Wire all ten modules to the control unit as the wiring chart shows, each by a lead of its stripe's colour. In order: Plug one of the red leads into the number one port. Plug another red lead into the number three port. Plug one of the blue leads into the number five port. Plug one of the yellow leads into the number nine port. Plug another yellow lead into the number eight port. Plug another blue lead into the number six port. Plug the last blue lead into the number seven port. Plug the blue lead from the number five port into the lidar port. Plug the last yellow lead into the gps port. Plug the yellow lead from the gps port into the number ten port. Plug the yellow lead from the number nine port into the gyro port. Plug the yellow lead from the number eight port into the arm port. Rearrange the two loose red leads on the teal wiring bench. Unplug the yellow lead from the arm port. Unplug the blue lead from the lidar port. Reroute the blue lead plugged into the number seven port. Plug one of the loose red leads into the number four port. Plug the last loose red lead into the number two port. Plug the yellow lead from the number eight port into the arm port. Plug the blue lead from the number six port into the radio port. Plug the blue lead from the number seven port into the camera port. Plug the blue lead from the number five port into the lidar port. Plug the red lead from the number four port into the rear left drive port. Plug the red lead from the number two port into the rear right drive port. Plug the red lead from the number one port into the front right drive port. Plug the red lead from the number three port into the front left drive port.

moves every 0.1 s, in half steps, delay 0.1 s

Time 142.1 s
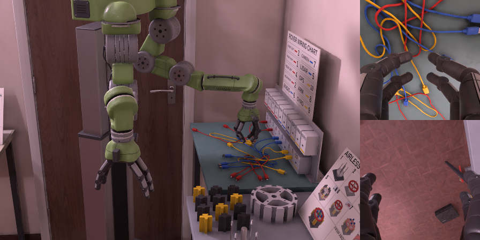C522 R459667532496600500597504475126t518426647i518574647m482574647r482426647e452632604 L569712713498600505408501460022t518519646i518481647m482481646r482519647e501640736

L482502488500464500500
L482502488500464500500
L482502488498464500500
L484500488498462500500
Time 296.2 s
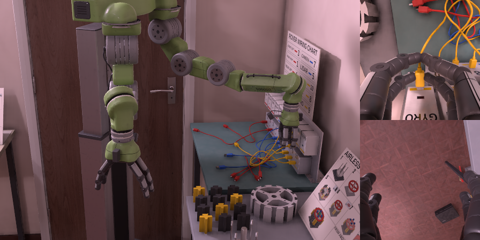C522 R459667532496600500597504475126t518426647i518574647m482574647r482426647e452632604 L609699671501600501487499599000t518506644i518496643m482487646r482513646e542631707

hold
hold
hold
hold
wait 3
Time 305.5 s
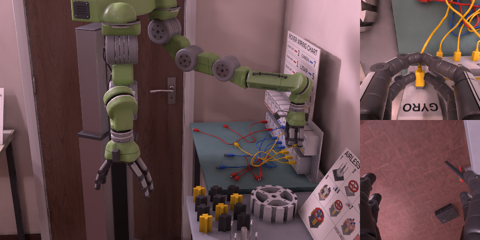C522 R459666532496600500597504475126t518426647i518574647m482574647r482426647e452632604 L616699672501600500487500599000t518506644i518496643m482487646r482513646e548626705

L508496504
L510496504
L510496504
L512496504
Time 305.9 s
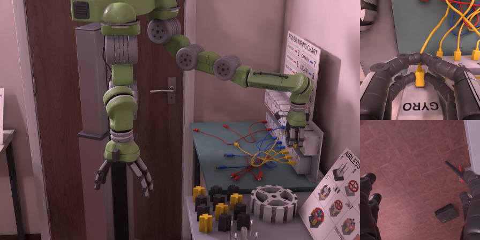C522 R459667532496600500597504475126t518426647i518574647m482574647r482426647e452632604 L616699672501600500487500599000t518506644i518496643m482487646r482513646e549625705

L514496504498500496500
L514496504
L512496504
L512494504
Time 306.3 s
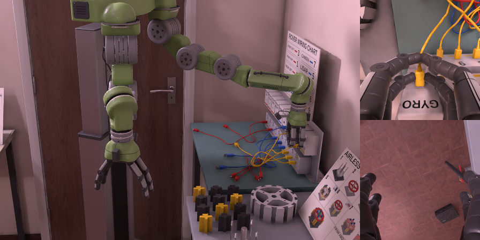C522 R459667532496600500597504475126t518426647i518574647m482574647r482426647e452632604 L617699672502600500487500599000t518506644i518496643m482487646r482513646e549625705

hold
L512496504
hold
hold
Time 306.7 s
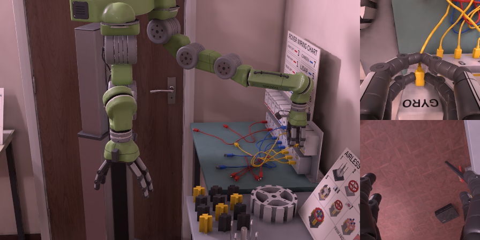C522 R459667532496600500597503475126t518426647i518574647m482574647r482426647e452632604 L617699672502600500487500599000t518506644i518496643m482487646r482513646e550624705

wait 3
L508498504
L504498504
L502498504
L500498502500500500500
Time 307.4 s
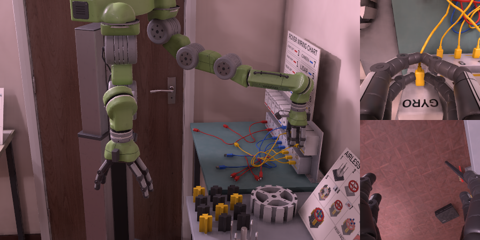C522 R459667532496600500597504475126t518426647i518574647m482574647r482426647e452632604 L617699672502600500487501599000t518506644i518496643m482487646r482513646e549625706

L498498502
L496498504
hold
L496498502
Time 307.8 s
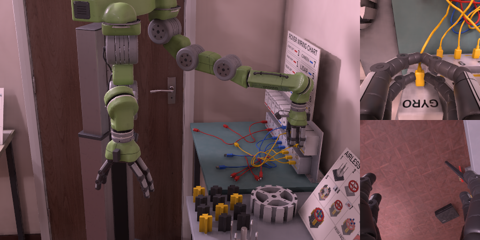C522 R460667532496600500597504475126t518426647i518574647m482574647r482426647e452632604 L617699672502600500487501599000t518506644i518496643m482487646r482513646e548626706

hold
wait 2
L494500502
hold
hold
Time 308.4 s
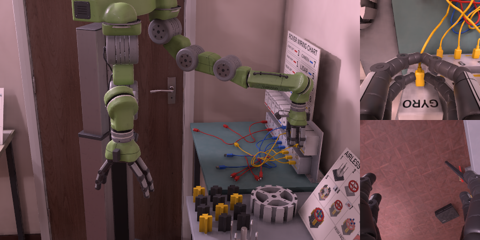C522 R460667532496600500597504475126t518426647i518574647m482574647r482426647e452632604 L617699672502600500487500599000t518506644i518496643m482487646r482513646e548626706

L494498502
hold
Lm500525488
Lt500495497i500509495m500518492r500481491
Lt500505501i500496501m500505498r500495498
Lt500512502i500487503m500495500r500504500
Lt500511502i500486503m500494500r500505500
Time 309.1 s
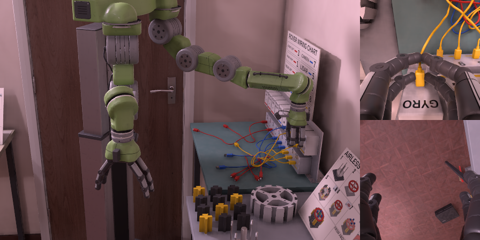C522 R459667532496600500597504475126t518426647i518574647m482574647r482426647e452632604 L617699672502600500487500599002t518511645i518492644m482486646r482515647e548626706

Lm500493501r500505500
Lm500496500
Lm500499500r500501500
hold
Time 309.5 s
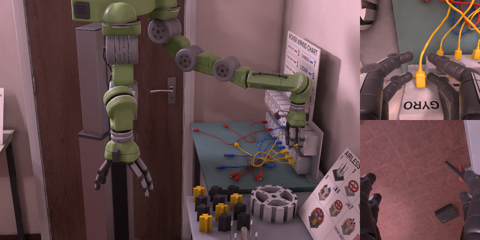C522 R459667532496600500597504475126t518426647i518574647m482574647r482426647e452632604 L616699671502600500487500599020t518518646i518482646m482480646r482520647e548626706

hold
hold
L496496504
hold
L496492504
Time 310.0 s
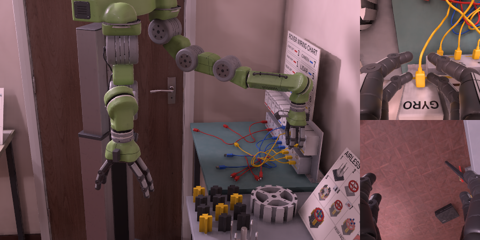C522 R459667532496600500597504475126t518426647i518574647m482574647r482426647e452632604 L616699672502600500487500599021t518518646i518482646m482481646r482519647e547626706

L494490502
L490484502
L484480504
L468468507500496500500
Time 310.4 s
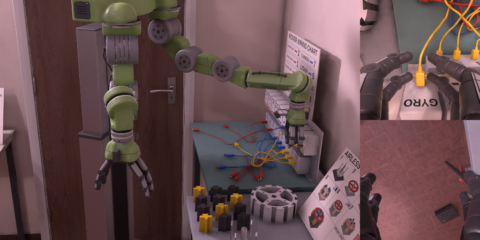C522 R459667532496600500597504475126t518426647i518574647m482574647r482426647e452632604 L615696672502600500487501599021t518518646i518482646m482481646r482519647e546627706

L450464513500492500500
L439470533500482500500e450532525
L435480553500470502500
L435490563500462502500
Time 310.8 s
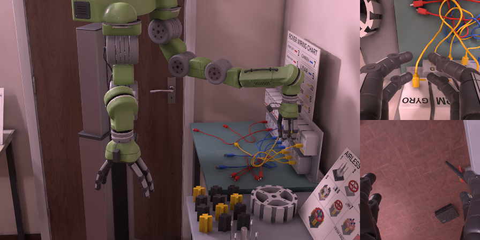C522 R459666532496600500597504475126t518426647i518574647m482574647r482426647e452632604 L605690676503600500477501597021t518518646i518482646m482481646r482519647e535633712

L439496565502462502500
L441498565502462502500
L443496565502462502500
L445498565502460502500
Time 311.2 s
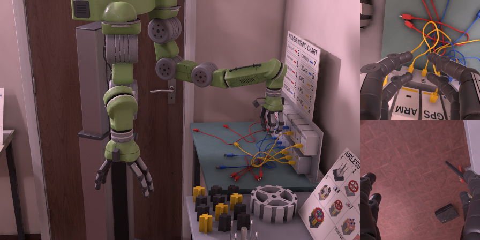C522 R459666532496600500597504475126t518426647i518574647m482574647r482426647e452632604 L592689687504600500455501589021t518518646i518482646m482481646r482519647e525637719

L449500563502462502500
L459504565500462502500
L469506565500462502500e465510531
L475510562502460502500e472518527
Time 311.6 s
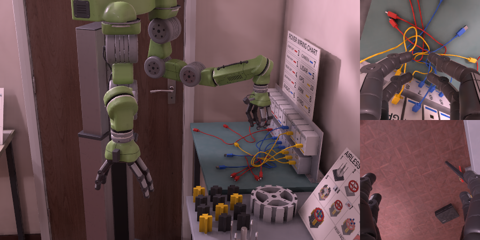C522 R459667532496600500597504475126t518426647i518574647m482574647r482426647e452632604 L581689700504600501432501573021t518518646i518482646m482481646r482519647e513639728

L479510560502462502500e474520522
Re500498498 L481512562500462502500e476520522
Re500496500 L483512562500462502500e476516522
L481514560502462500500
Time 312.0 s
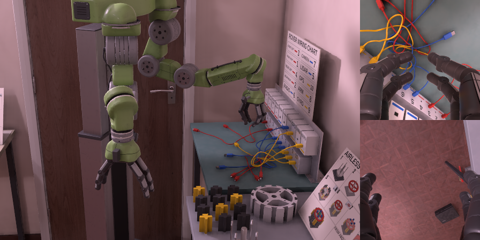C522 R459667532496600500597504475126t518426647i518574647m482574647r482426647e452632604 L575691712502600502414501551021t518518646i518482646m482481646r482519647e506643734

L481512558502462500500
L481512560500462500500
L481512560500464500500
L481512560500464502500
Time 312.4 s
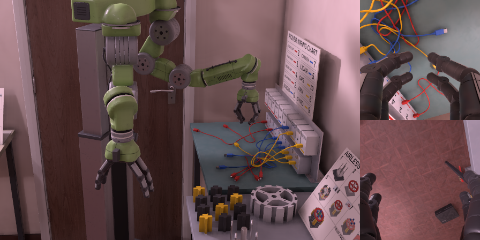C522 R459667532496600500597504475126t518426647i518574647m482574647r482426647e452632604 L571693724502600503403501525021t518518646i518482646m482481646r482519647e500645738

L483512560500462502500
L483514558502462500500
L485520554502462500500
L487534546500462500500
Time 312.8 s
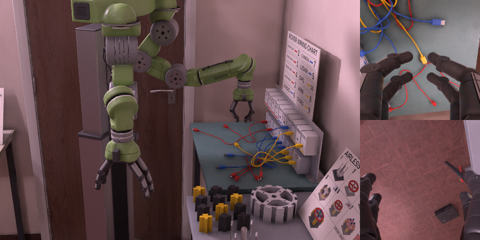C522 R459667532496600500597504475126t518426647i518574647m482574647r482426647e452632604 L566697736500600503400501494021t518518646i518482646m482481646r482519647e494646741

L493550536500464500500
L500568524502464500500
L506582512502466500500
L508580506500472498500
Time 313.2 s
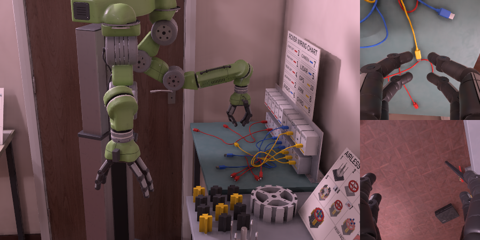C522 R459667532496600500597504475126t518426647i518574647m482574647r482426647e452632604 L564709742499600503405500467021t518518646i518482646m482481646r482519647e493650742

L506568504500480498500
L502552504500488498500
L498540502500494498500
L498530502
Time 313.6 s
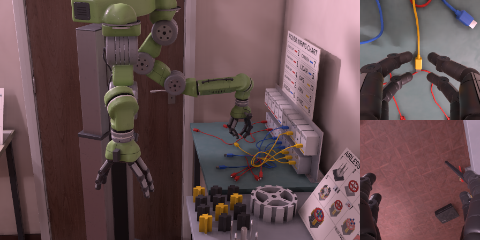C522 R460667532496600500597504475126t518426647i518574647m482574647r482426647e452632604 L566723742498600503411500455021t518518646i518482646m482481646r482519647e494654742

L498522502
L500516502
L500514500
L500508500
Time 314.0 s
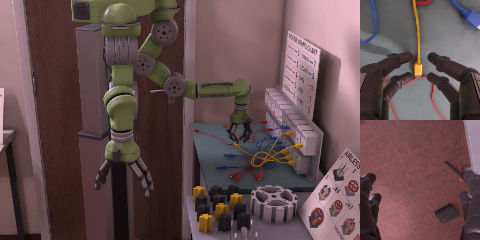C522 R459667532496600500597504475126t518426647i518574647m482574647r482426647e452632604 L566727742499600503411500455021t518518646i518482646m482481646r482519647e494656742

L498504502
hold
hold
L500500502
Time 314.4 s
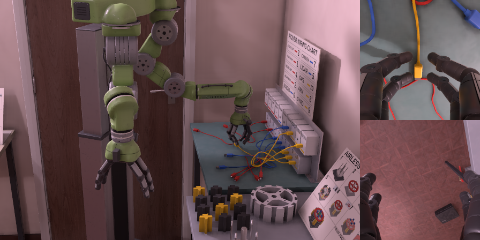C522 R459667532496600500597504475126t518426647i518574647m482574647r482426647e452632604 L566728741499600503411501455021t518518646i518482646m482481646r482519647e493656742

hold
Lt500498500i500502500m500502500r500497500
L498496500500502500500t500496500i500504500m500505500r500495500
L498490498500504500500t500496500r500495500
L500480496500508500500t500499500i500501500m500502500r500499500
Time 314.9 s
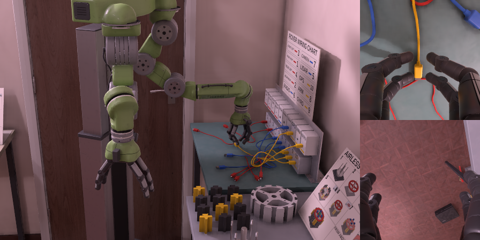C522 R459667532496600500597504475126t518426647i518574647m482574647r482426647e452632604 L566727741499600504410501456015t518515646i518484646m482484646r482516647e493656742

L500470492500512500500t500493497i500511496m500511496r500489496
L500460486500516500500t500499500i500501500m500502500r500498500
L498456482498520500500t500494498i500508497m500509497r500491497
L500456478500526500500t500488495i500517492m500517492r500482491
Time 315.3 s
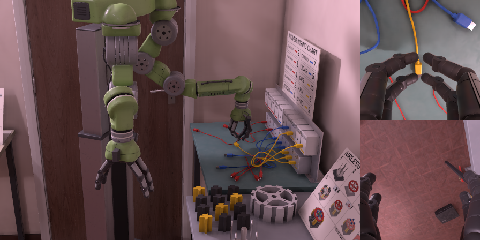C522 R459667532496600500597504475126t518426647i518574647m482574647r482426647e452632604 L566720738500600504406501467006t518512645i518489645m482490645r482510645e493653741

L501462472500530502500t500499500i500502500m500502499r500498499
L503470466500534502500t500506503i500493504m500493503r500507503
L505476462500536500500
L503482460500536500500
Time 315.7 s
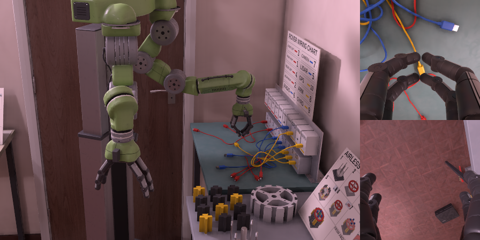C522 R459667532496600500597504475126t518426647i518574647m482574647r482426647e452632604 L567713732500600504400501490007t518512646i518489646m482489646r482511646e495651740

L503484460500538500500
L503486458500538500500
L505488458500536500500
L505488458500536500500
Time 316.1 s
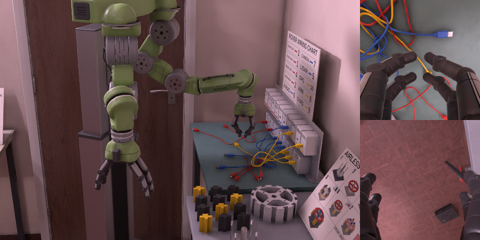C522 R459667532496600500597504475126t518426647i518574647m482574647r482426647e452632604 L569710724502600505402501518010t518513647i518487647m482487646r482513646e497651738

L505486460500538500500
L503486460500538500500
L505486460500538500500
L505486460500536500500
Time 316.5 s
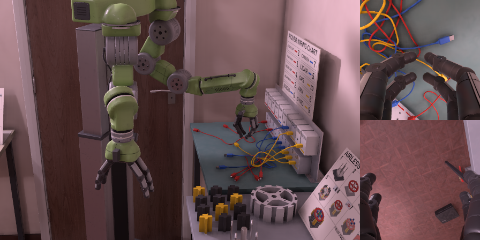C522 R459667532496600500597504475126t518426647i518574647m482574647r482426647e452632604 L571707715503600505410501545010t518513647i518487647m482487646r482513646e500650736

L505486460500536500500
L507488458500538500500
L511492460498538500500
L517494460498536498500
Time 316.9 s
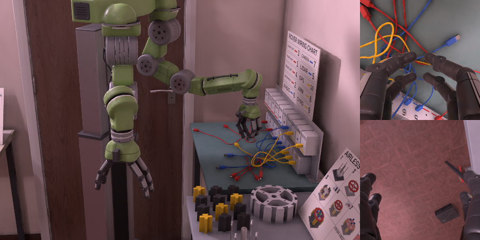C522 R459667532496600500597504475126t518426647i518574647m482574647r482426647e452632604 L573705708504600505424500565010t518513647i518487647m482487646r482513646e503649733

L523496460498536498500
L529496461498538498500
L531496461498538498500
L533498461498536498500
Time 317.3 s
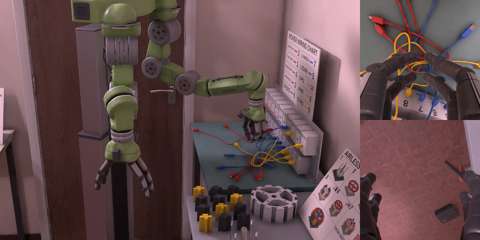C522 R459667532496600500597504475126t518426647i518574647m482574647r482426647e452632604 L581704698506600502447501585010t518513647i518487647m482487646r482513646e511649728

L535498461496536498500
L537498461496538500500
L543502463496536498500
L561510471496528498500
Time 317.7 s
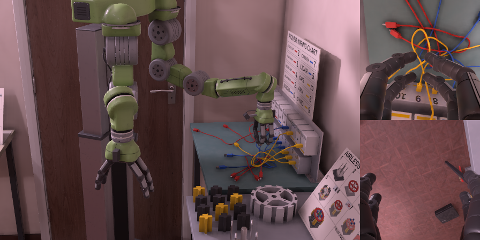C522 R459667532496600500597504475126t518426647i518574647m482574647r482426647e452632604 L591705689506600498472503596010t518513647i518487647m482487646r482513646e520647722

L576520483496520498500
L574528495494512498500
L562536501
L540536501496500496500
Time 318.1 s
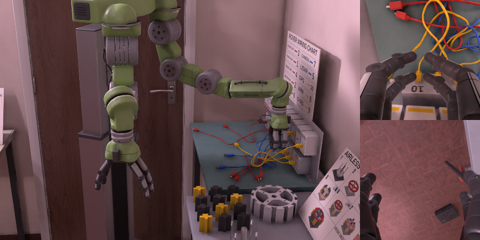C522 R460667532496600500597504475126t518426647i518574647m482574647r482426647e452632604 L607711685505600495482506598010t518513647i518487647m482487646r482513646e533644718

L520532502496498496500
Re502498498 L508528502e506516502
L504522502496498498500
L502516500
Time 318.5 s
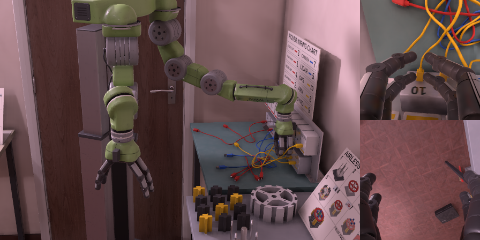C522 R459667532496600500597504475126t518426647i518574647m482574647r482426647e452632604 L610717685506600493481508598010t518513647i518487647m482487646r482513646e536646718

L504512500i500499500
L502510502498500498500
L500504502
hold
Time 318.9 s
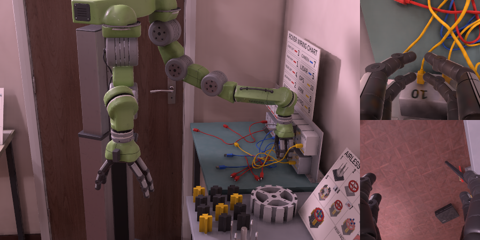C522 R460667532496600500597504475126t518426647i518574647m482574647r482426647e452631604 L611719685507599492481509598011t518514647i518486647m482487646r482513646e536647718

L498500502500500500500
hold
hold
Lt500503500i500497500m500497500r500503500
L500502504t500504500i500496500m500496500r500504500
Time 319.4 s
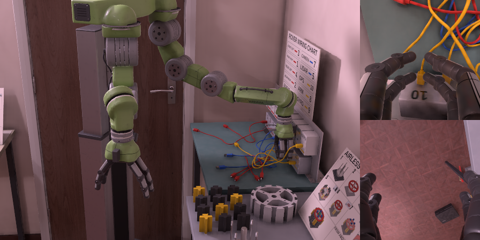C522 R459667532496600500597504475126t518426647i518574647m482574647r482426647e452631604 L611720684507599492481509598011t518514647i518486647m482487646r482513646e536646718

L504506504i500495500m500496500r500504500
L506510504
L506512504
L506516504
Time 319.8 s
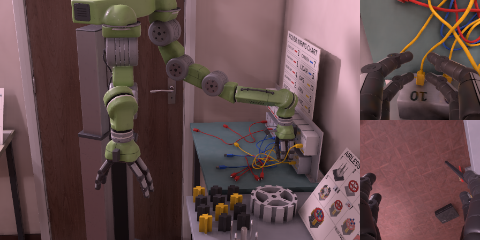C522 R459667532496600500597504475126t518426647i518574647m482574647r482426647e452631604 L612722685507599492481509598020t518517647i518481647m482483646r482517647e537646718

L504518502
L502516502
L502512502i500501499
L500510504
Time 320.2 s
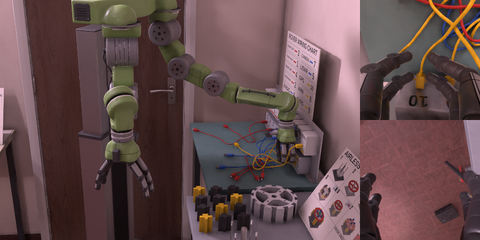C522 R459667532496600500597504475126t518426647i518574647m482574647r482426647e452631604 L613725685507599492481509598020t518517647i518481647m482483646r482517647e539646717

L500506502i500501500
Li500501500
hold
Li500502500
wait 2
Lt500495500i500504500m500505500r500495500
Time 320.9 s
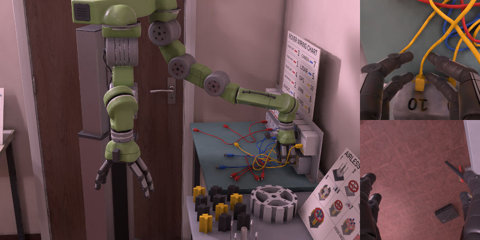C522 R459667532496600500597504475126t518426647i518574647m482574647r482426647e452631604 L613726685507599492481509598018t518517647i518483646m482483646r482517647e539646717

hold
Lt500495500i500504500r500495500
Lt500495500i500504501m500500499r500500499
Lt500495500i500504501m500500499
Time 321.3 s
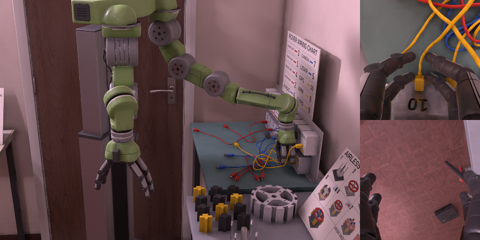C522 R459667532496600500597504475126t518426647i518574647m482574647r482426647e452631604 L613726685507599492481509598010t518512647i518487646m482485647r482515647e539646717

Lt500494500i500505500
Lt500494500i500506500
Lt500494499i500506499m500500501r500501500
Lt500493499i500507499
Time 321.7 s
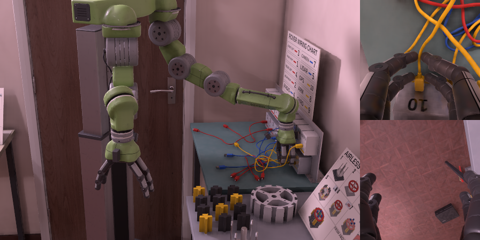C522 R459667532496600500597504475126t518426647i518574647m482574647r482426647e452631604 L613726685507599492481509598001t518507648i518490648m482484646r482515646e539646717

Lt500497499i500506499
Lt500486493i500520491m500517493r500484494
Lt500475485i500536478m500533482r500468484
Lt500466477i500545465m500542471r500459473
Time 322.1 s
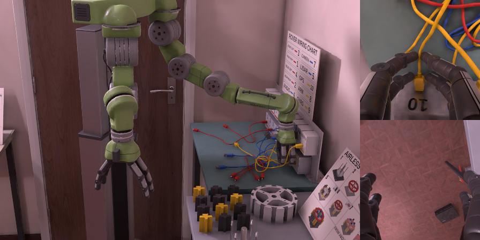C522 R459667532496600500597504475126t518426647i518574647m482574647r482426647e452631604 L613726685507599492481509598000t518506648i518491648m482486647r482514645e539646717

Li500544466m500541472r500461474
Lt501470479i500541468
L502498504m500540473
L504498504
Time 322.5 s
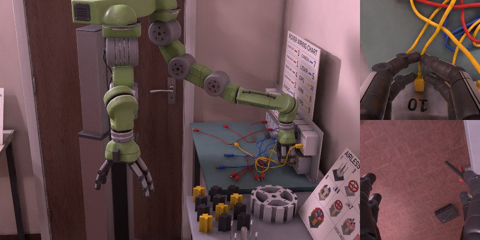C522 R459667532496600500597504475126t518426647i518574647m482574647r482426647e452631604 L613726685507599492481509598000t516505647i518494646m482487646r482512645e539646717

L506498504
L510498504500500498500
L512498504
L512498504
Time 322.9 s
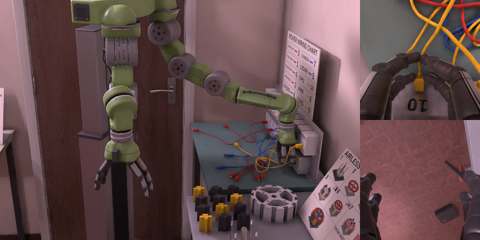C522 R459667532496600500597504475126t518426647i518574647m482574647r482426647e452631604 L613726685506599492482509598000t516505647i518494646m482487646r482512645e540646717

hold
L510496504i500541469
hold
hold
hold
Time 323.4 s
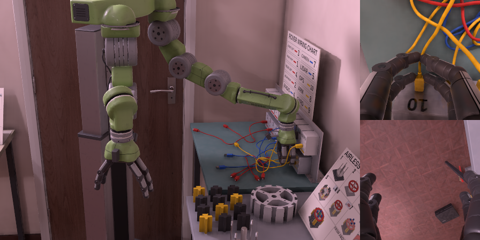C522 R459667532496600500597504475126t518426647i518574647m482574647r482426647e452631604 L614726685507599492482509598000t516505647i518494646m482487646r482512645e540645717

hold
L508496502
L506496502
L502496502
L500496502
L498498502
L496498502
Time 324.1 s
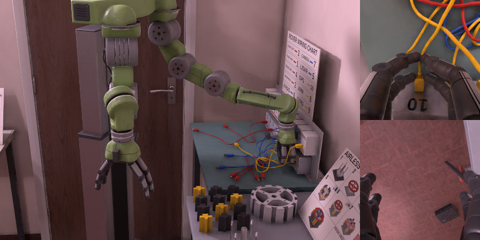C522 R460667532496600500597504475126t518426647i518574647m482574647r482426647e452631604 L614726685507599492481509598000t516505647i518494646m482487646r482512645e540646717

hold
L496498502
hold
hold
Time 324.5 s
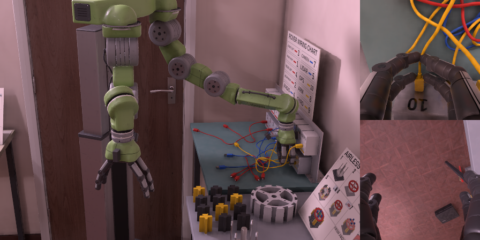C522 R460667532496600500597504475126t518426647i518574647m482574647r482426647e452631604 L614726685507599492481509598000t516505647i518494646m482487646r482512645e539646717

Lt502472481i500537473m500537476r500465478
Lt502487491i500520488m500523489r500478490
Lt502505498i500498498m500504498r500497499
Lt502511500i500489501m500496501r500504502
Lt502512500i500487501r500504501
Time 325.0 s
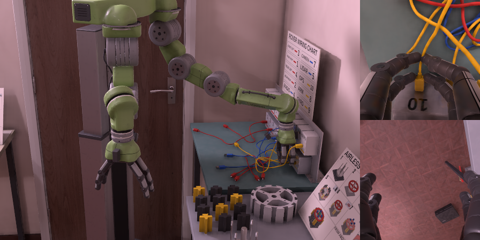C522 R459667532496600500597504475126t518426647i518574647m482574647r482426647e452631604 L613726685507599492481509598002t518511646i518492645m482486646r482514646e539646717

Lt501509500i500487502m500497500
Lt500503500i500491501
Lt500499500i500494501
Lm500501500
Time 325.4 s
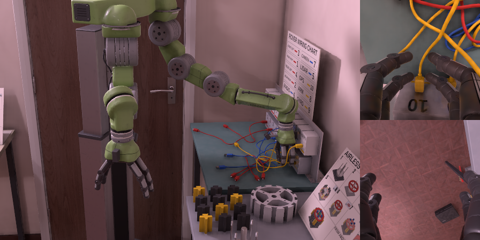C522 R459667532496600500597504475126t518426647i518574647m482574647r482426647e452631604 L613726685507599492482509598022t518518646i518480646m482483646r482517647e539646717

Li500499501m500501500
Li500500501r500499500
L498496502i500501500
L496494502i500502500
